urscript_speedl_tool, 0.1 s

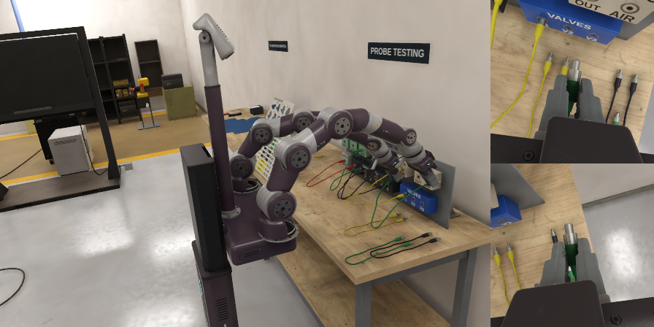R 609 584 1183, 54 84 11, 20 0 -98, 13. L 555 639 1363, 50 84 22, 40 0 -92, 13. Base. Camera 867, -4 35 93, 99 10 0

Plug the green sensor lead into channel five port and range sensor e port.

speedl(in_tool([0.087, -0.087, -0.091, 0.13, 0.00, -0.21]), a=5) # right
rq_move(255) # right
speedl(in_tool([0.129, -0.085, -0.161, -0.12, 0.04, 0.16]), a=5) # left
rq_move(254) # left
set_base([0.000, 0.000, 0.00])
